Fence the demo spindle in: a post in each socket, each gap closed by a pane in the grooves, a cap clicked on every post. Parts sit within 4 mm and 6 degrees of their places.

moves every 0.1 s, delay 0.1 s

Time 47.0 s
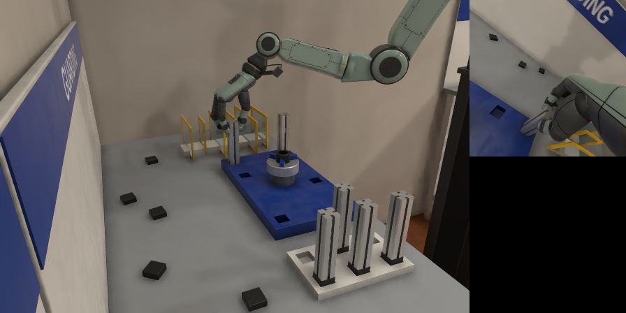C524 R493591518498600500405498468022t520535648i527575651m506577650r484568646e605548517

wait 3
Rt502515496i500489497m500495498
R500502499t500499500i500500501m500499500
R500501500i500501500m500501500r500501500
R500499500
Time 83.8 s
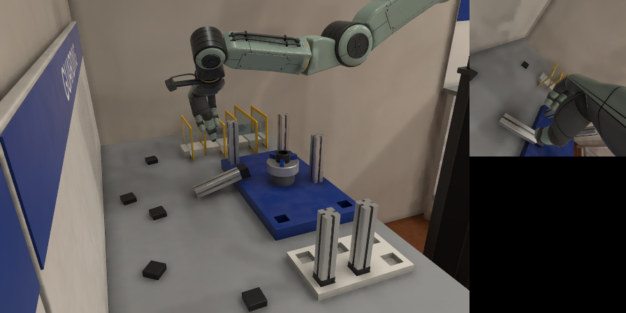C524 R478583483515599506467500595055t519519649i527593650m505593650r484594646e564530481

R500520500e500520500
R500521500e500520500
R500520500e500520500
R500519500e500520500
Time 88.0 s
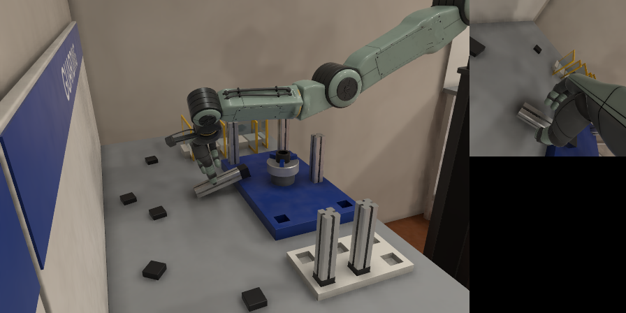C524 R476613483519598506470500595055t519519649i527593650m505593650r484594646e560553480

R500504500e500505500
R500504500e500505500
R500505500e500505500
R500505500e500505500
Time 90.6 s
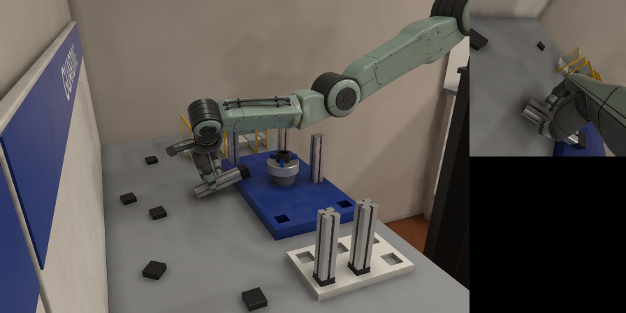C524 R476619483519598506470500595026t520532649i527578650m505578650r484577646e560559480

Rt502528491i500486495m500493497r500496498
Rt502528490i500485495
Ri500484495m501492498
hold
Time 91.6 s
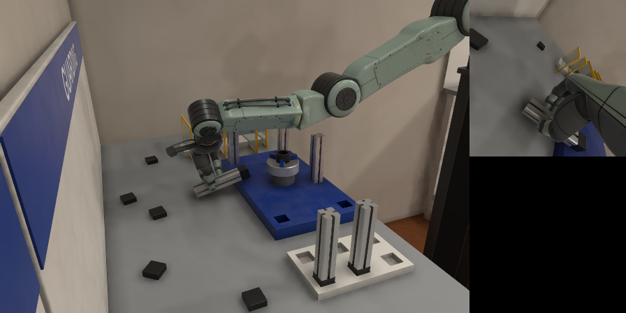C524 R476620483519598506470500595024t521534648i527578650m505577650r484576645e560559480

R500487500t500523493m500494498e499486500
R500483500e499481500
R501479500t499522493r500498499e500479500
R500475500i500487496e500477500
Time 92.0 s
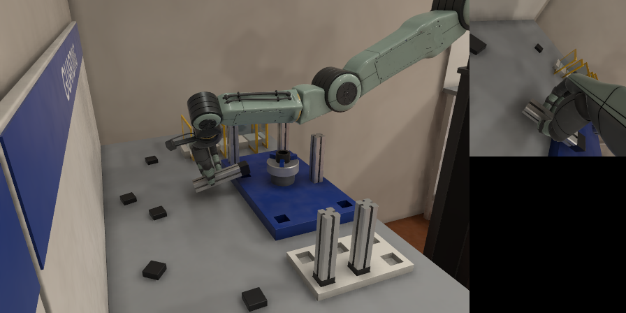C524 R476613483519598506470500595024t521534648i527578650m505577650r484576645e560552480

R500472500t499521493e499477500
R500473500e499478500
R500477500e499479500
R500481500e500480500
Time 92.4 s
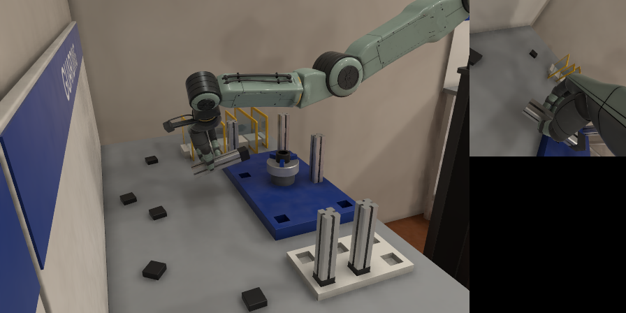C524 R476602483519598506470500595025t520534648i527578650m505578650r484577645e560542480

R500481500t500523493i499486496e500480500
R501481500e500480500
R501479500e500479500
R500478500e499478500
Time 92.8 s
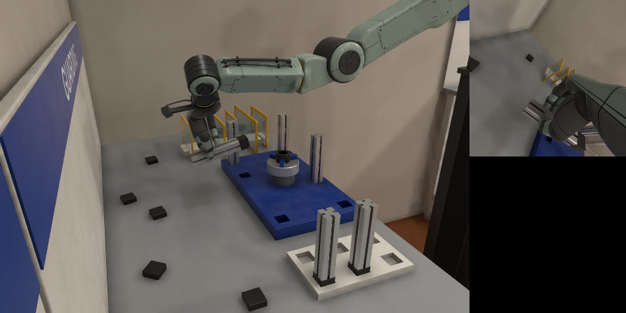C524 R476594483519598506470500595024t520534648i527578650m505578650r484577645e560536480

R500479500e499478500
R500480500e500478500
R500479500e500478500
R500478500e500479500
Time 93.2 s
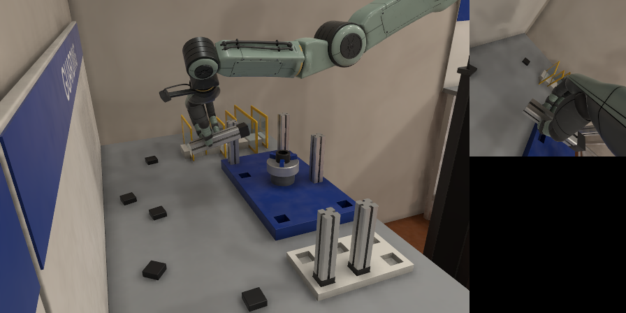C524 R476584483519598506470500595024t520534648i526578650m505578650r484577645e560524480

R501478500e500480500
R501479500e500479500
R500479500e499478500
R500479500e499479500
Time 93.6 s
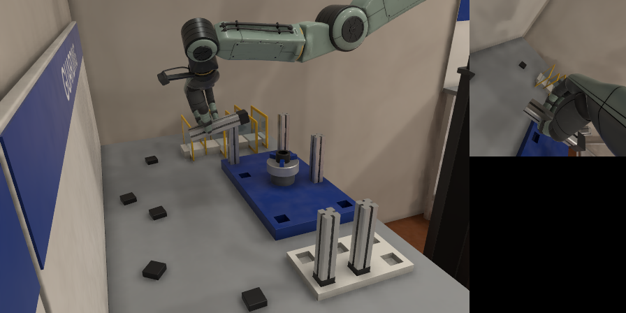C524 R476575483519598506470500595024t520534648i526578650m505578650r484577645e560515480

R500480501e499479500
R500480501e500479500
R500479500e500479500
R501481500e500479500
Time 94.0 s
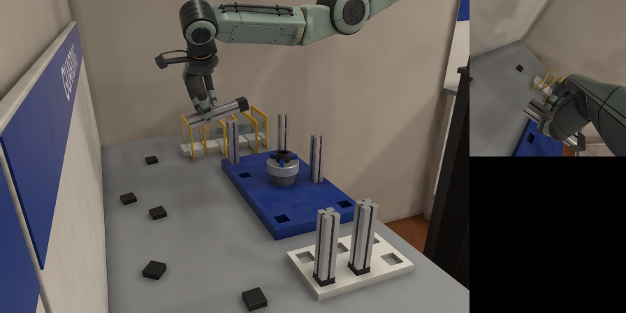C524 R476567483519598506470500595024t520534648i526578650m505578650r484577645e560508480

R501485500e500478500
R500491500e499485500
R500495500e499494500
hold
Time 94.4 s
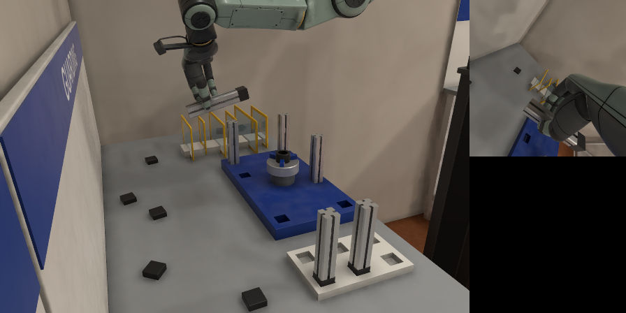C524 R476560483519598506470500595024t520534648i526578650m505578650r484577645e560500480

Rt499523493
hold
hold
R504498498500500502500
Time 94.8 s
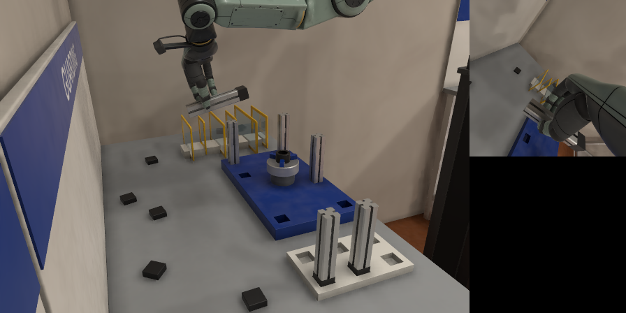C524 R476560483519598506470500595024t520534648i526578650m505578650r484577645e560500480

R508498496499500505500
R513498495498500506500
R515496496498500507500
R515496496498500508500
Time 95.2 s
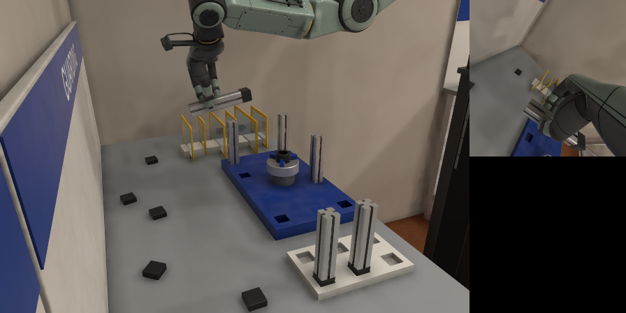C524 R480559481511599504470500595024t519534648i526578650m505578650r484577645e568514481

R517497494497500509500
R519497493496499511500
R522496493496499512500
R525495492496500513500
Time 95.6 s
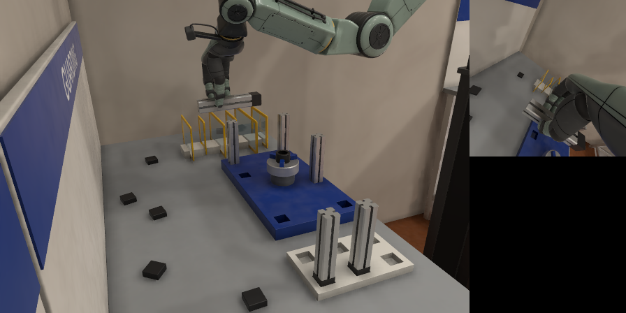C524 R487558479495600499469500595024t519534648i526578650m505578650r484577645e582529483

R527495490496500515500
R528496490496500515500
R528496490496500515500
R527496490495499515500
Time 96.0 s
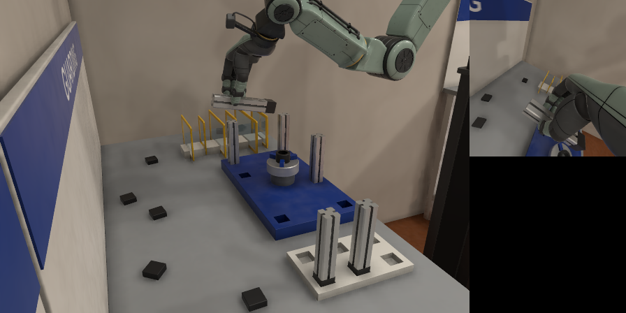C524 R496556475474596493468499595024t519534648i526578650m505578650r484577645e595539485

R527496490495499515500
R527496490495500515500
R527497491495500515500
R527497491496500515500
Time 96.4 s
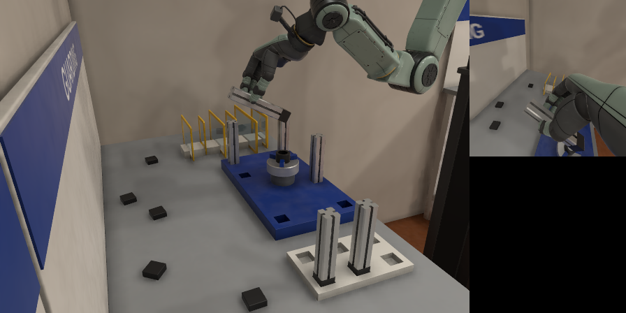C524 R508554470452587485468498595024t518534648i526578650m505578650r484577645e613549489

R527495490496499515500
R528493491495499515500
R530491492495499516500
R531488492495499516500t502522493i501487496r500498500
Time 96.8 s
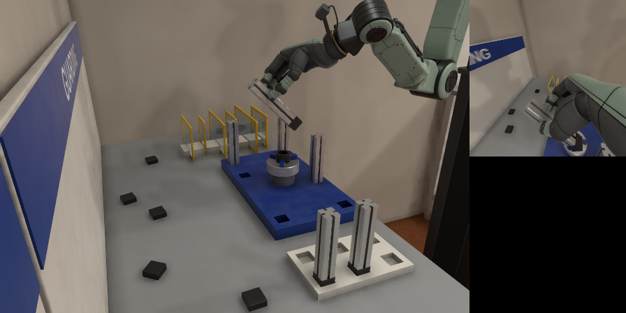C524 R521550465431569479468497595024t518534648i526578650m505578650r484577645e634556498

R532485491495499515500
R533483491495500515500
R533483492495500515500
R532483492495499515500
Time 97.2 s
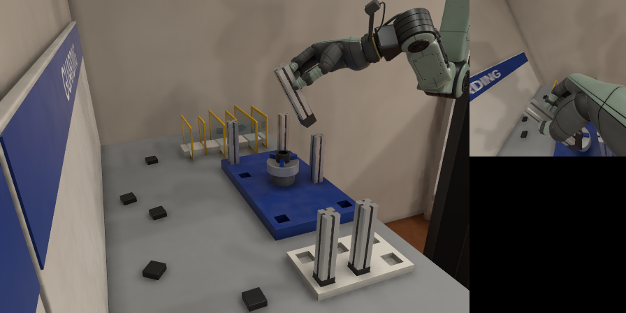C524 R535542461417549474468496595024t518534648i528578650m505578650r484577646e645557508

R532483491495499515500
R532484491496499516500
R531485491496499516500t503523493i499487496r500496499
R532484491495499515500
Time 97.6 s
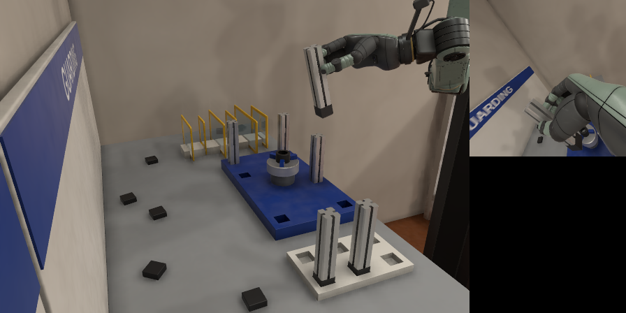C524 R547535458409529471468495595024t518534648i528578650m505578650r484577646e650557515

R532483491495499515500
R529484491496499515500
R525487492496500513500
R518490494497500509500
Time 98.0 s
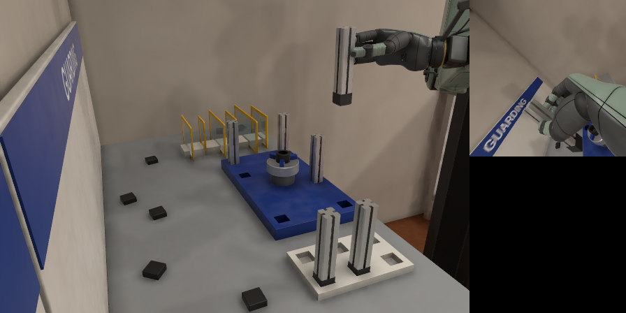C524 R563526453405503468468494595024t519534648i527578650m505577650r484576645e650556521

R511494496498500506500
R504498498
hold
hold
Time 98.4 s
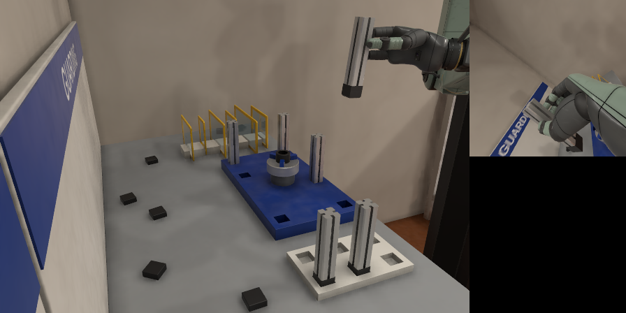C524 R567523452405495468468494595024t519534648i527578650m505577650r484576645e650556521

hold
hold
R501503500e500504501
R501507500e500508501
R500511500e500512500
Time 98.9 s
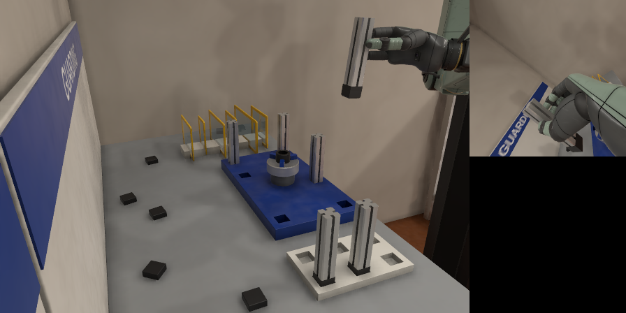C524 R567524452405495468468494595024t519534648i527578650m505577650r484576645e650558521

R499515500t504523493i500486496e500516500
R500520500e500519501
R500523500e500520502
R500523500e500520502
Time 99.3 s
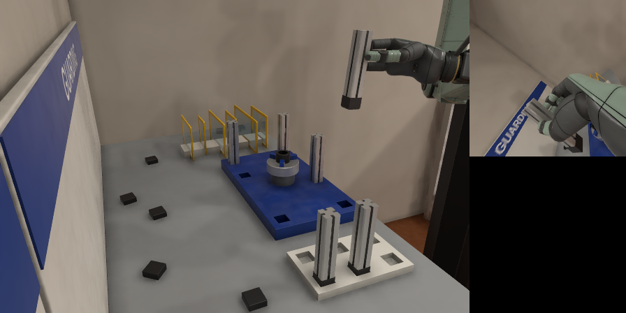C524 R567532452405495468468494595024t520534648i527578650m505577650r484576645e650566521

R500522500e500520501
R500520500e500520501
R500518500e500520500
R500518500e500520500
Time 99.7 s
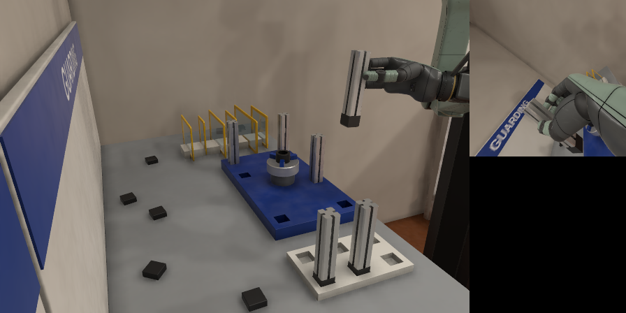C524 R567542452405495468468494595024t520534648i527578650m505577650r484576645e650575522

R500520500e500520501
R500520500e500520501
R500520500e500520501
R500519500e500520500
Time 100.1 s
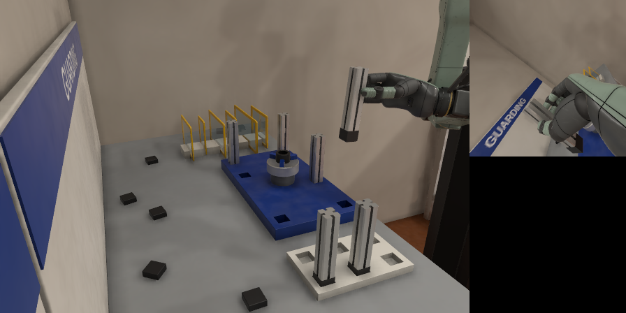C524 R567551452405495468468494595024t520534648i527578650m505577650r484576645e650584522

R500518500e500520500
R500519500e500520501
R500519500e500520501
R500518500e500520500
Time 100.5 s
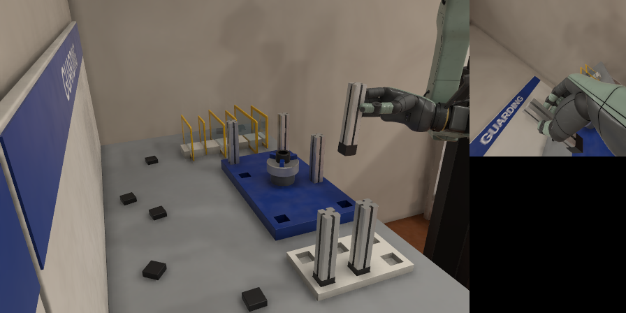C524 R567560452405495468468494595024t520534648i527578650m505577650r484576645e650592522

R500519500e500520501
R500521500e500520501
R501519500e500520501
R501518500e500520500
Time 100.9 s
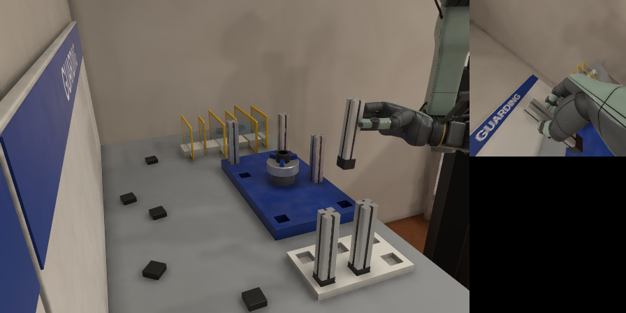C524 R567568452405495468468494595024t520534648i527578650m505577650r484576645e650599522

R500520500e500520501
R499519500e500520501
R500518500e500520500
R500519500e500520500
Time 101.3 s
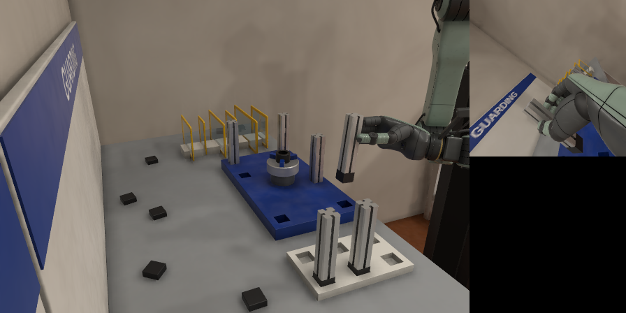C524 R567577452405495468468494595024t520534648i527578650m505577650r484576645e650610522

R500520500e500520501
R500519500e500520501
R500516500t502522493e500520500
R500512500e500519499
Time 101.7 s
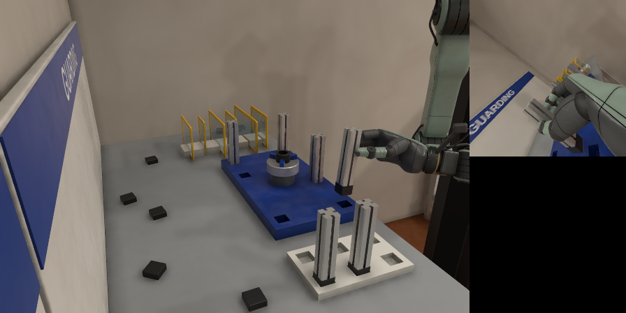C524 R567586452405495468468494595024t520534648i527578650m505577650r484576645e650619521

R500507500e500512499
R500503500e500504500
hold
hold
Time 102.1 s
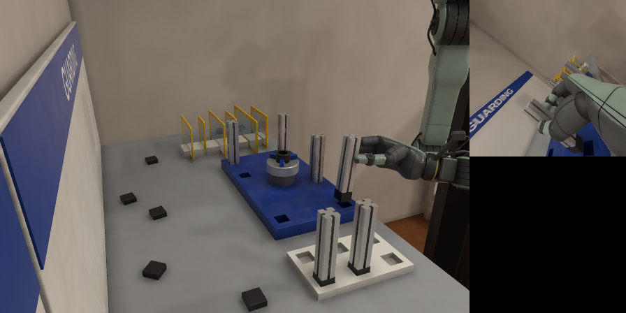C524 R567588452405495468468494595024t520534648i527578650m505577650r484576645e649622521

hold
R500503501501499499500
R500507502502499497500
R500508503503500496500
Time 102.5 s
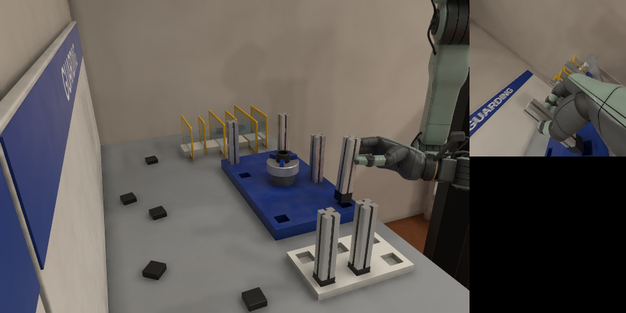C524 R567590452406498467467494594024t520534648i527578650m505577650r484576645e650622522

R501507503503500497500
R501504501502499498500
hold
hold
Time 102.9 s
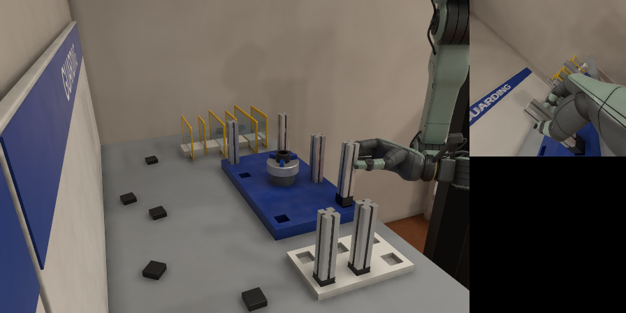C524 R567592453406502467467492594024t520534648i527578650m505577650r484576645e650622524

hold
R500500500500501500500
hold
R500500499499501499500
hold
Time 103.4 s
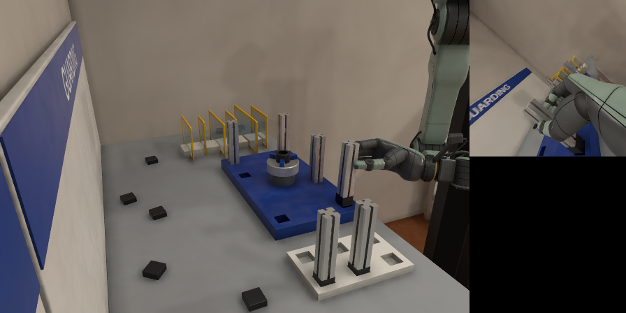C524 R567592453405502468468492594024t520534648i527578650m505577650r484576645e650622523

R500500500
R500501501
R500502501
R500503500
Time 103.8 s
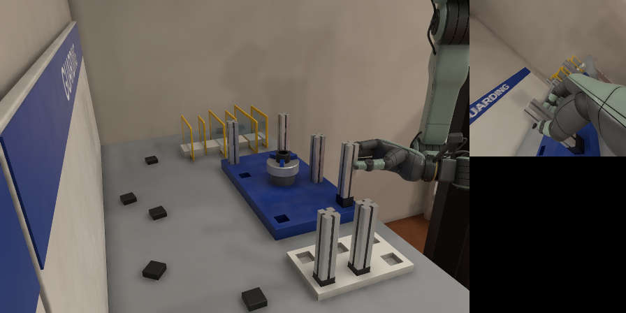C524 R567593453405503468468493594024t520534648i527578650m505577650r484576645e650622523

R499504500
R500504500
R500504500
R500505500
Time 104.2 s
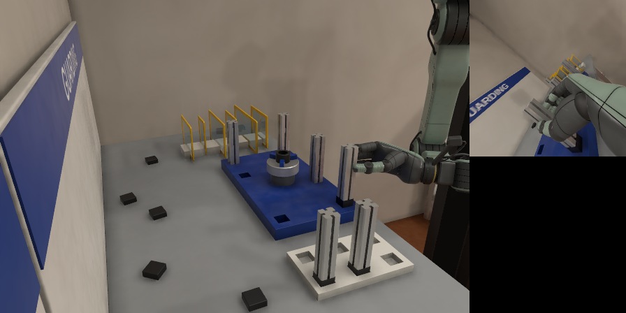C524 R567594453405503468468493594024t520534648i527578650m505577650r484576645e650622523

R500505500
R500505500
R500505500
R501505500
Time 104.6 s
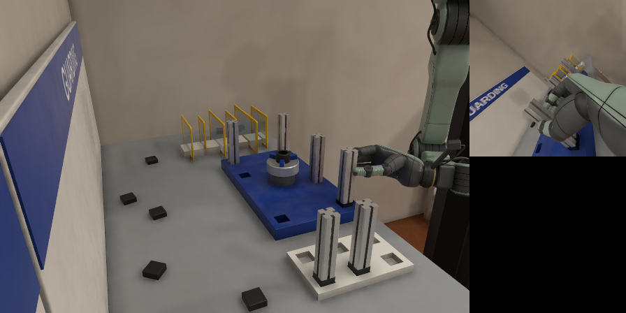C524 R567597453405503468468493594024t520534648i527578650m505577650r484576645e650622524

R501505500
R500505500
R500505500
R500504500
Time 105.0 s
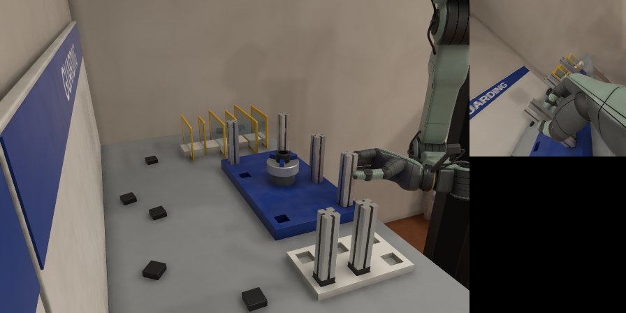C524 R567600453405503468468493594024t520534648i527578650m505577650r484576645e650622524

R500503500
hold
hold
R500500500
Rt500522493
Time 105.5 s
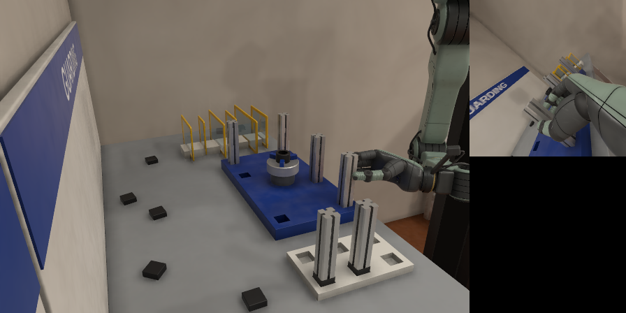C524 R567600453405502468468493594024t520534648i527578650m505577650r484576645e650621524

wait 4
Rt500511497i500493498m500497499r500499500
Rt499500500i500499500m500499500r500499500
Rt500499500i500501500m500501500r500501500
hold
Rt500500499i500501500m500502500r500502500
Ri500501500r500502500
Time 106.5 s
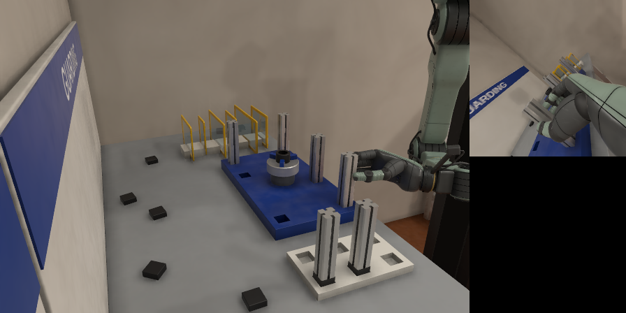C524 R567600452405503468468493594029t520532648i527580650m505579650r484577645e650622524

Rt500496500i500505500m500505500r500505500
Rt499491501i500509500m500509500r500510500
Rt499489501i500510500m500511500r500512500
Rt500493500
Rt500497500r500505500
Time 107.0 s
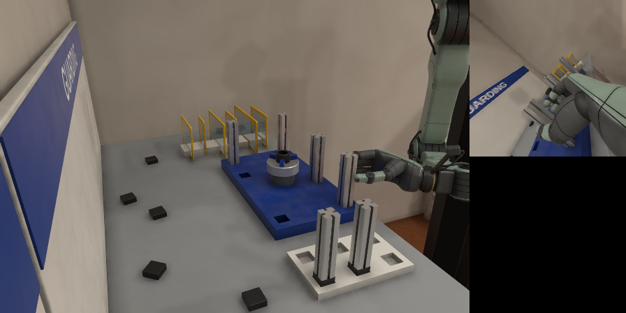C524 R567600453405503468468493594044t519524649i527588650m505587650r484587645e650622524

hold
hold
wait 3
R503499501
R506498502
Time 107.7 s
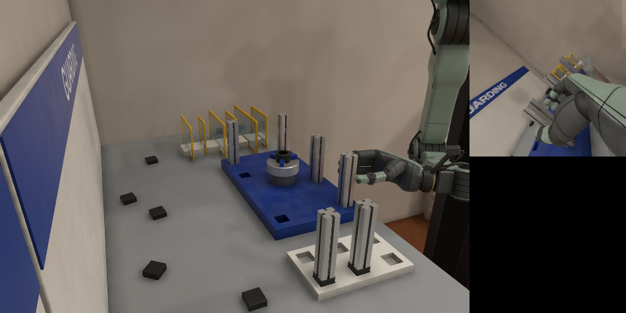C524 R567600453405503468468493594051t519521649i528591650m505591650r484591645e650621524

R510497504
R513497505
R514496506
R513496505
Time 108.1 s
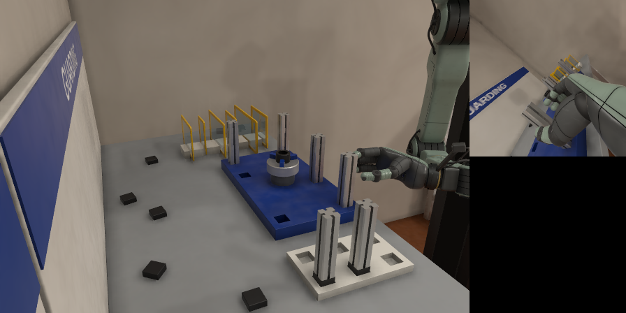C524 R572598454405503468468493594051t519521649i528591650m505591650r484591645e649621528

R511497503
R507498503
R503499502
hold
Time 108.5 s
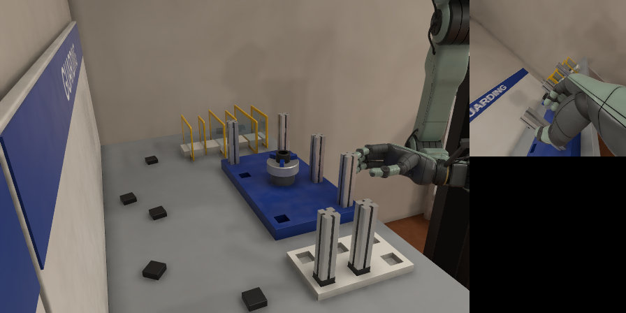C524 R577597456405503468468493594051t519521649i528591650m505591650r484591645e649621529

hold
R500500499
R500497499
R500493500e500493500
R500489500e500487501
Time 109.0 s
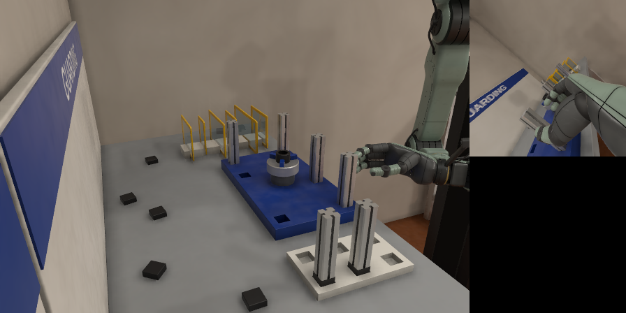C524 R577596456405503468468493594051t519521649i527591650m505591650r484591645e649620529

R500486500e500483501
R500482500e500481501
R500477500e500479500
R500474500e500479499
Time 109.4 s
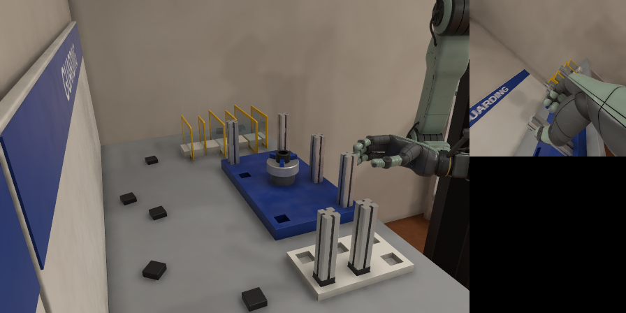C524 R577589456405503468468493594051t519521649i527591650m505591650r484591645e649611529

R500475500e500480499
R500479500e500480500
R500480500e500480501
R500480500e500480501
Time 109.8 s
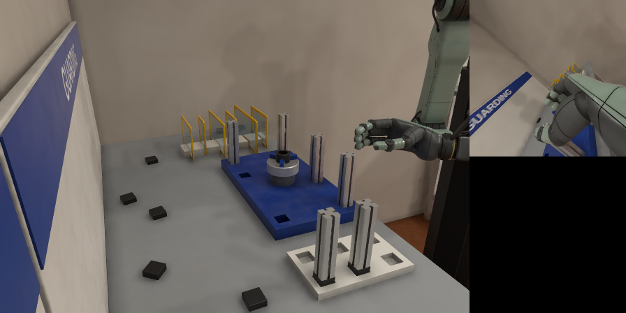C524 R577578456405503468468493594051t519521649i527591650m505591650r484591645e649602529

R500479500e500480500
R500480500e500480501
R500480500e500480501
R500480500e500480501
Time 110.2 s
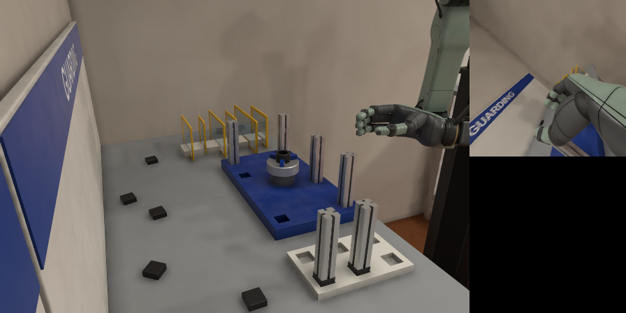C524 R577569456405503468468493594051t519521649i527591650m505591650r484591645e649593529

R500479500e500480500
R500480500e500480501
R500482500e500480501
R500481500e500480501
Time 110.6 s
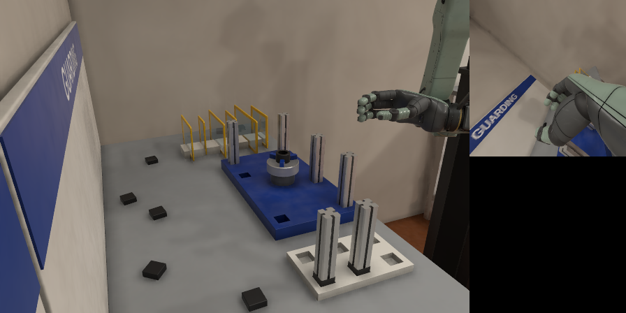C524 R577560456405503468468493594051t519521649i528591650m505591650r484591645e649584529

R500479500e500480500
R500480500e500480501
R500481500e500480501
R500481500e500480501
